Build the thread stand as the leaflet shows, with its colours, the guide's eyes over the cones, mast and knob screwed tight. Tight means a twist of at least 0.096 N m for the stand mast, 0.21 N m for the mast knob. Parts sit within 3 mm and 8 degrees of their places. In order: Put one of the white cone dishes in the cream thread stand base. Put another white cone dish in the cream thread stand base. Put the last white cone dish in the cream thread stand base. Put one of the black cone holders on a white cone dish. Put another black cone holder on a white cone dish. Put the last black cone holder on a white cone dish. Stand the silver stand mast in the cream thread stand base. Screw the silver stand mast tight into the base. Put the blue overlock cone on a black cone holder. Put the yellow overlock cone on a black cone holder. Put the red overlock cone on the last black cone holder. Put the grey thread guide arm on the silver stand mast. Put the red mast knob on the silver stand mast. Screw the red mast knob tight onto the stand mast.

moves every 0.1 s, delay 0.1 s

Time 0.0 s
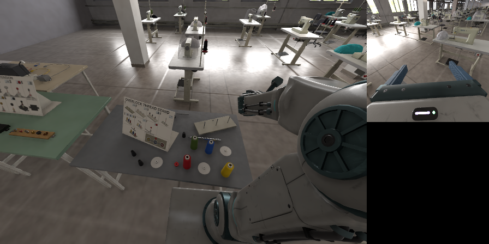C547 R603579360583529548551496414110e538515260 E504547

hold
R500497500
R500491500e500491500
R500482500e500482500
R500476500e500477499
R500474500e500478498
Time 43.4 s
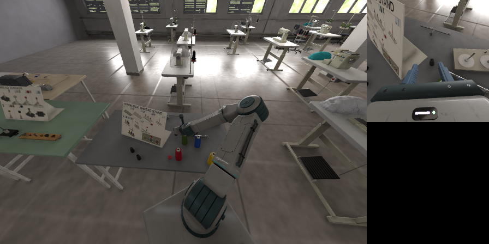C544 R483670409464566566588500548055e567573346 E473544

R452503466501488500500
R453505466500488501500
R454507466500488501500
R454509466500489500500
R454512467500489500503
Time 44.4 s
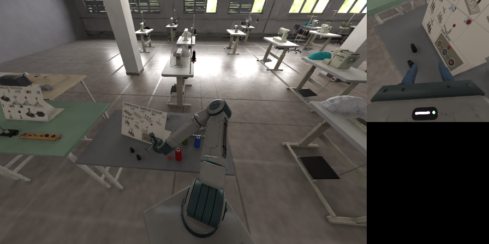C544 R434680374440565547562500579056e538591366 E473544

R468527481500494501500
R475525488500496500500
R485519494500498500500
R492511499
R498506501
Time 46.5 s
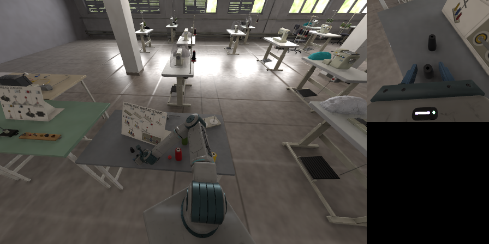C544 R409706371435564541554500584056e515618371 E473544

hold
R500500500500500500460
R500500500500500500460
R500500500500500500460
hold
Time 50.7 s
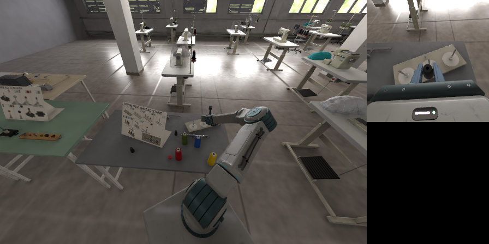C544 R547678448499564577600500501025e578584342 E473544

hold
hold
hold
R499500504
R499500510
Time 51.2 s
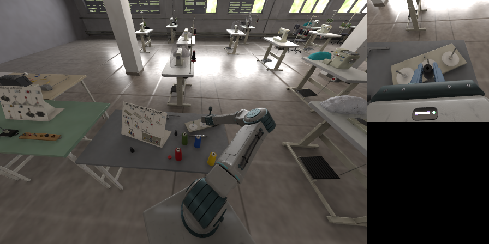C544 R547679449500564577600500501025e578586343 E473544

R499501519
R499502525
R499503526
R500504522
R500505514
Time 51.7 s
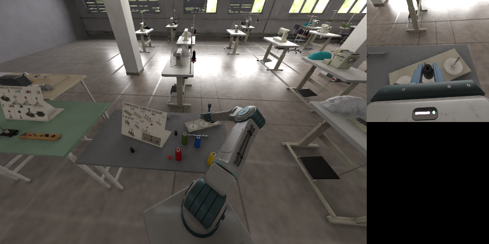C544 R547681460499564576600500501025e572588349 E473544

R500506506
R500506502
R500506500
R500504500
R500503499
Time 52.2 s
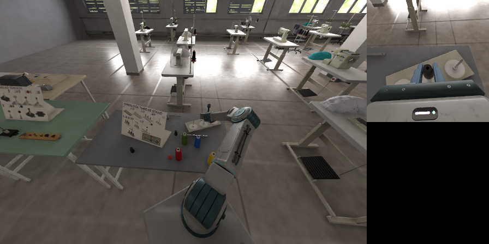C544 R547684462500564577600500501025e569591352 E473544

hold
hold
hold
R499506500
R500513500
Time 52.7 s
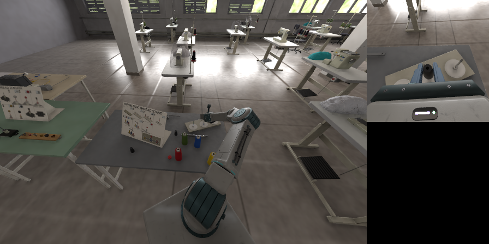C544 R547685462500564577600500501025e570592352 E473544

R500522500
R500526499
R500525499
R500519500
R500511500
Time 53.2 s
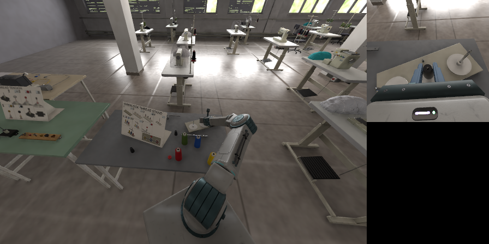C544 R547695462500564577600500501025e571603353 E473544

R500505500
R500502499
R500502499500500500526
hold
hold
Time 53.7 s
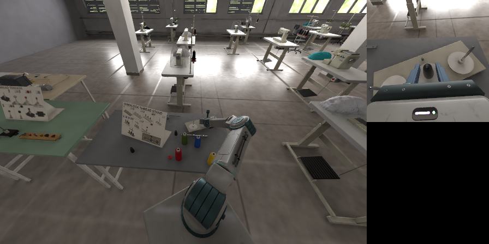C544 R547699462499564577600500501051e571606353 E473544

hold
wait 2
R500495498
R499489494
R498479486
R495473477500499500500
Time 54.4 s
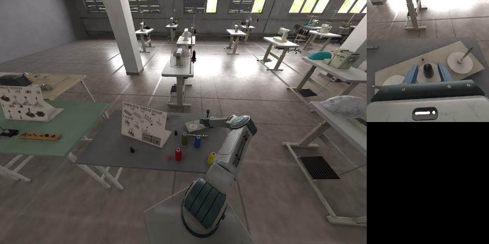C544 R547696461500564577600500501051e572604352 E473544

R489469468500498500500
R483470462500496500504
R478473459500495500500
R476475458500494500500
R473478457500494500500
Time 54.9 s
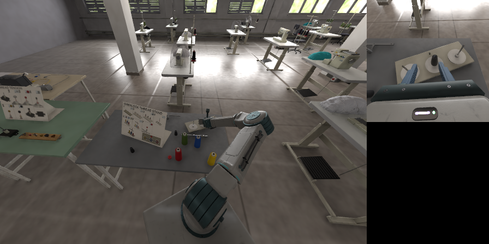C544 R540682444496564577600500505055e580589342 E473544

R471480457500493500500
R467482458500493500500e503479486
R464485460500493500503e500482491
R460488462500492500500e498487495
R458490464500491500496
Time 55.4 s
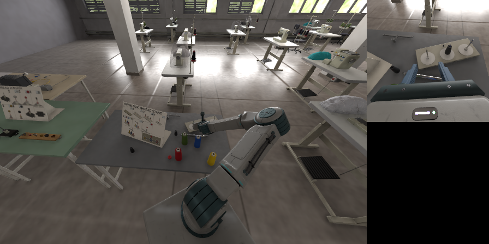C544 R524671422487564576599499517058e583577333 E473544

R456492465500492501500
R454494467500492501500
R452496469500491500500
R451497471500491500500
R450498472500491500500
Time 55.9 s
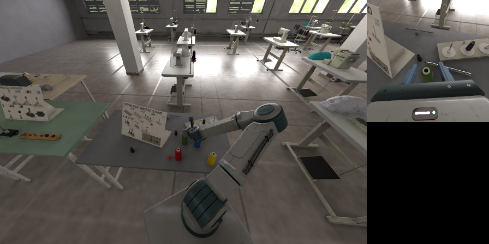C544 R503667405477563574595500530054e579575336 E473544

R450500472500491500504
R450501474500492500500
R449502475500492500500
R448504476500491500500
R448505478500491500500
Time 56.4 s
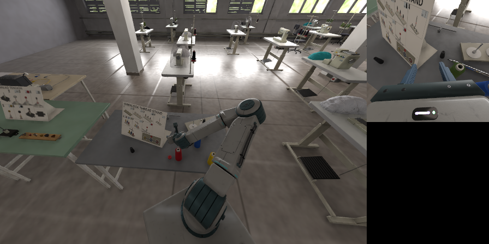C544 R474667390464563569589499546058e566578349 E473544

R447507480500492501500
R447509483500492501503
R447511485500492500500
R447513488500492500495
R447516492500492500500
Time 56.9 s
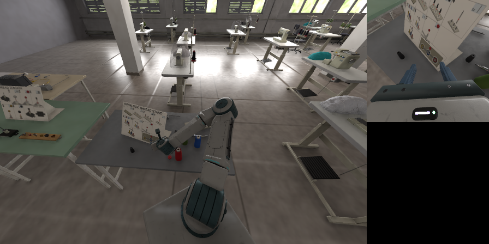C544 R449670380455563563581500558061e544586363 E473544

R448519495500493500500
R449521498500493501500
R450523501500494501500
R452524503500494500500
R454525503500494500500
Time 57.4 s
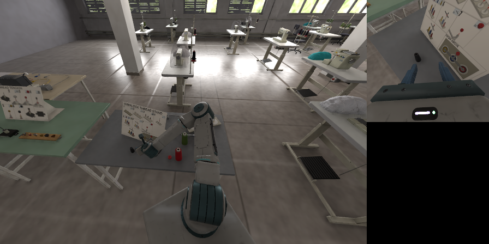C544 R418682378446563556572500569056e520599370 E473544

R462525504500496500500
R472523505501497500500
R484517505
R493511504
hold
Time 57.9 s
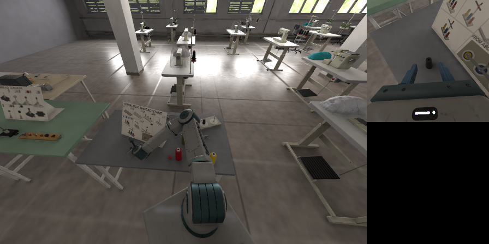C544 R400694380443563553567499574056e505610370 E473544

R500501501
hold
hold
R498503503
R496506506
R492512510499500501500
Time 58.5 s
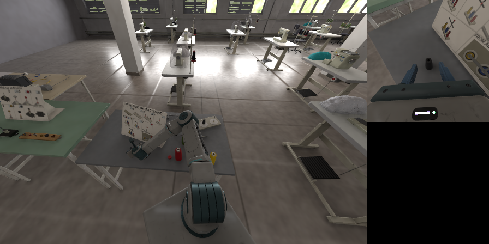C544 R399696381443562553567499574056e504611370 E473544

R489516513
R488518513500500500500
R488517512
R491514509
R494509506
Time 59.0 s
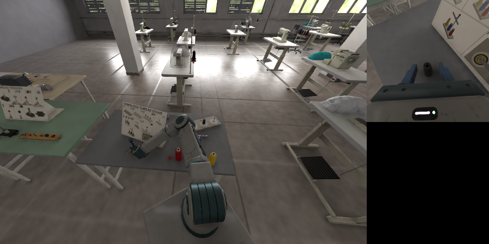C544 R393704388442562553567500574056e500618370 E473544

R497505502
R498502501
hold
hold
R500500500500500500460
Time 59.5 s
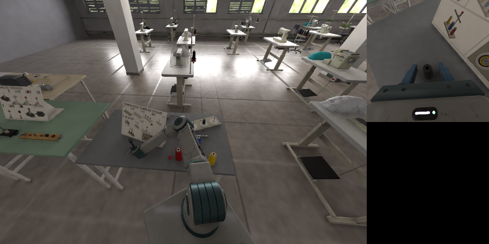C544 R392706389442562553567500574056e498620369 E473544

R500500500500500500460
R500500500500500500460
hold
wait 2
R501495500
R503487500
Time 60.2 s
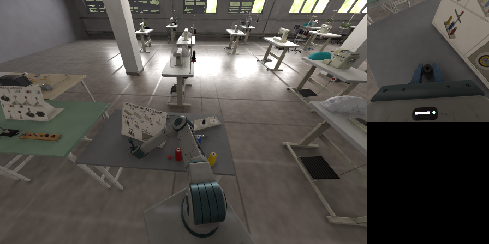C544 R392706389442562553567500574025e498620369 E473544

R509476498500502500500
R516466496500504500500
R526460494500506500500
R535459493500508500500
R540459492500510500500
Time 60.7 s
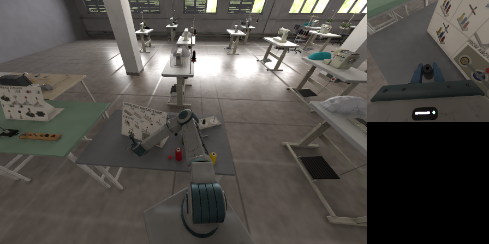C544 R401691387446562556572500569025e504609370 E473544

R542461492500511500500
R544463494500512500500
R547466496500513500500
R550469500500514499500e531474493
R553473504500515499500e534477492
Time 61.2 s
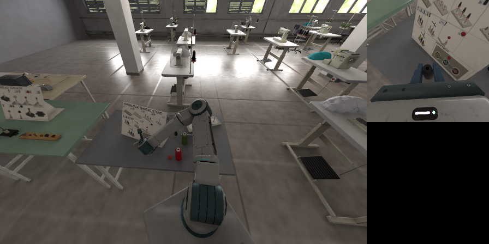C544 R424671383458562566585500553025e519592369 E473544

R555478508500515500500
R556483512500515500500
R557488516500515500500
R557491518500516500500
R556495520500516500500e536493486
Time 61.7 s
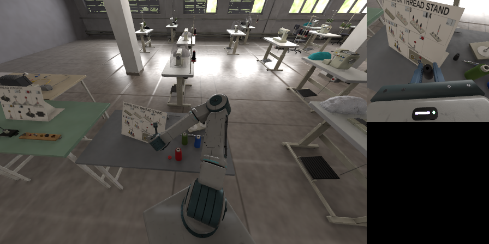C544 R453662389478562575596500529025e539581363 E473544

R556498523500515499500
R555501526500515499500
R554502527500515500500
R551505529500515500500
R549506532500514500500e523505489
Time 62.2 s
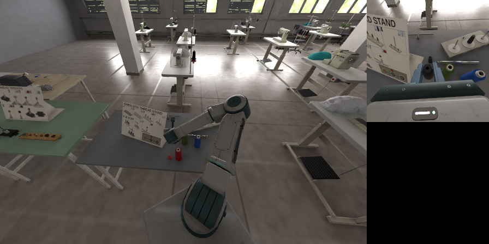C544 R483661402499563578600500501025e556578355 E473544

R546508535500514500500e519509492
R543510538500513500500
R538513541500512500500
R534516543500512500500
R530518544501511500500
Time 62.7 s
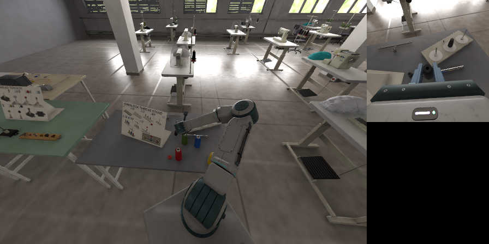C544 R505667422518563576597500477025e565582352 E473544

R526520543501509500500
R521522535500507500500e495524510
R515522525500505500500e495523509
R507518514500503500500e497518506
R502512505
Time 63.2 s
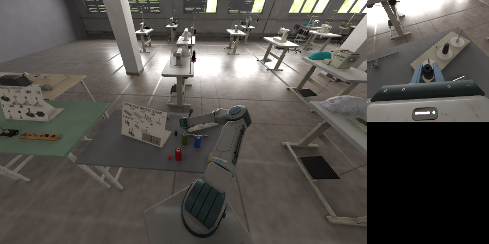C544 R517678440529563572593500463025e563593356 E473544

R500506501
hold
hold
hold
R502500504
R504500510
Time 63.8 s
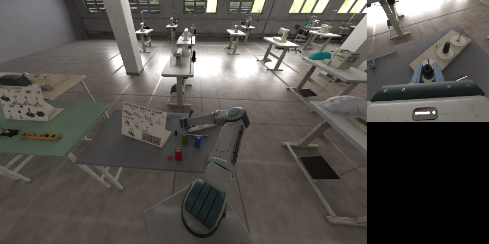C544 R517680441529563572593500463025e562596357 E473544

R507500518
R509500524
R510502524
R509503520
R506505513
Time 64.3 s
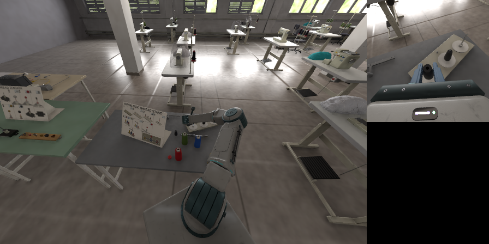C544 R522681451529563572593500463025e560597358 E473544

R503506507
R501506502
R500506500
R500505500
hold
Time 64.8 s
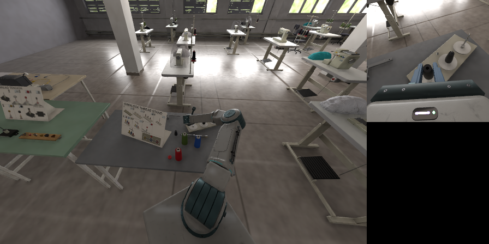C544 R523684454529563572593500463025e560600359 E473544

R500500500
R500500500
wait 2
R500506500
R500513500
R500522500
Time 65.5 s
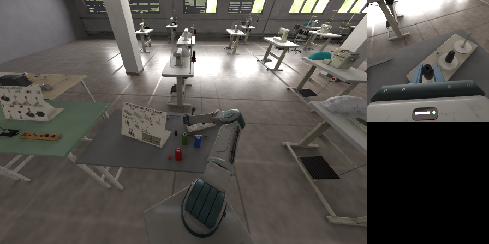C544 R523685454529563572593500463025e559601360 E473544

R500527500
R500526500
R500519500
R500511500
R500506500
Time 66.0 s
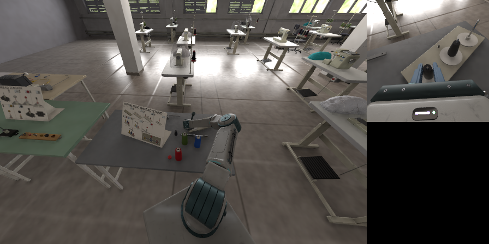C544 R523696454529563572593500463025e558610361 E473544

R500502500
R500502500500500500527
hold
hold
hold
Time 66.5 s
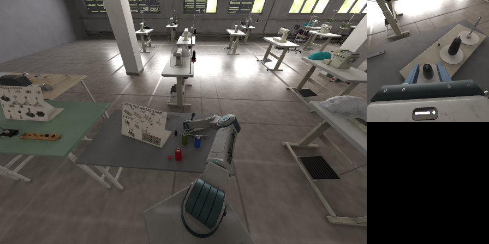C544 R523698454529563572593500463046e557611361 E473544

hold
hold
R499496498
R498491495
R495481491500498500500
R492474487500494500500e513479492
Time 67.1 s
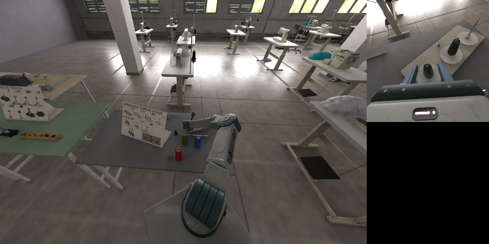C544 R522696452529563573593500463052e558609361 E473544

R489471487500486500500e520475487
R486474488500479500500
R484478491500473500500
R482483492500469500504
R481487493500468500500
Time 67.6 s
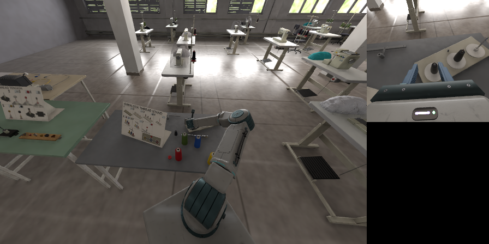C544 R515683447503562578600500497054e567597354 E473544

R479491492500468500500
R478495491500467500500
R478497490500467500500
R479499489500468500500
R480502489500468500500
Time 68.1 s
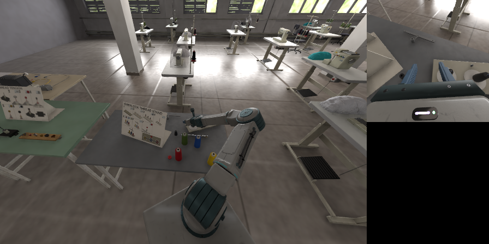C544 R504679442459562567585499553056e573590348 E473544

R480505489499468500500
R482508488499468500500
R483511488500468500500
R486514488500468500500
R486517489499468500500
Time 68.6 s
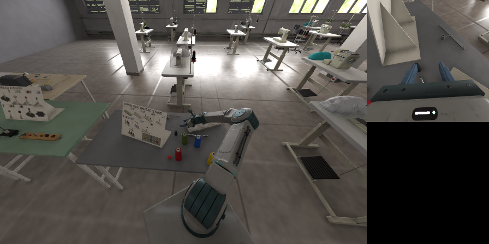C544 R494683436429563533542499591056e569593352 E473544

R487519490499469500500
R487521491500475500500
R489521493500481501500
R492516496500489500500
R495510498500496500500
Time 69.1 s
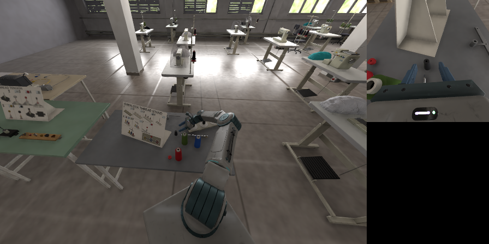C544 R488693431422562498497500600056e557608361 E473544

R498504499500499500500
hold
hold
hold
hold
R497503500
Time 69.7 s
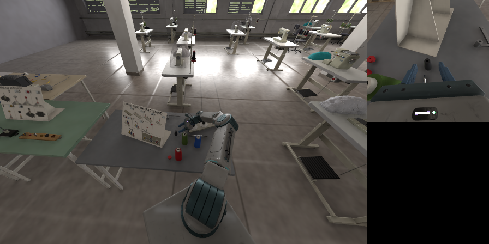C544 R487695431422563496495500600056e555611362 E473544

R493507499
R487513499
R484517499e492515503
R483518499e492517503
R484517499
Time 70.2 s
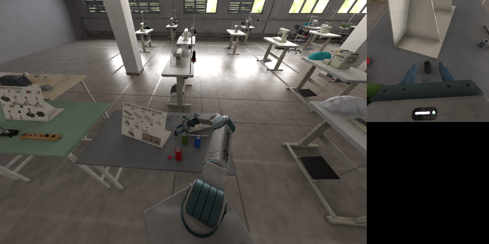C544 R482701430422563496495500600056e552615363 E473544

R488514499
R492509500
R495505500
hold
R499501499
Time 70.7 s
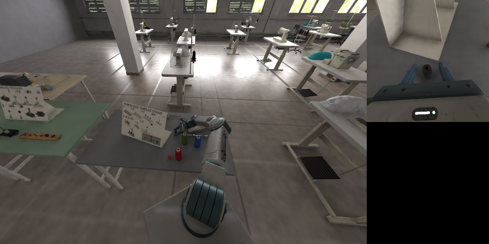C544 R477706430422563496495500600056e548620365 E473544

R500500500500500500460
R500500500500500500460
R500500500500500500460
R500500500500500500474
hold
